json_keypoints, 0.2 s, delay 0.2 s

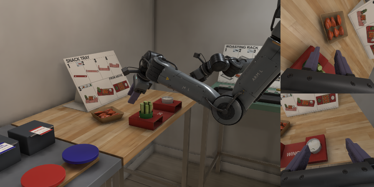R 525 -180 136, 82 0 -57, 0 -100 0, 94. L 642 152 129, 56 -11 -82, 49 -75 44, 40. Base. Camera 70 1076 461, 48 -83 -28, -87 -49 -1
{"right": {"points": [427.1, -179.4, 205.1, 525.6, -122.5, 136.4, 525.4, -236.5, 136.3]}, "left": {"points": [575.4, 165.6, 227.9, 657.1, 129.4, 142.3, 627.4, 174.9, 116.0]}, "base": [0.0, 0.0, 0.000]}

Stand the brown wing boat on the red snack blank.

{"right": {"points": [427.0, -179.3, 205.0, 525.6, -122.5, 136.4, 525.3, -236.5, 136.4]}, "left": {"points": [647.7, 195.1, 204.2, 709.2, 167.6, 103.1, 680.5, 185.8, 87.6]}, "base": [0.0, -0.2, 0.000]}
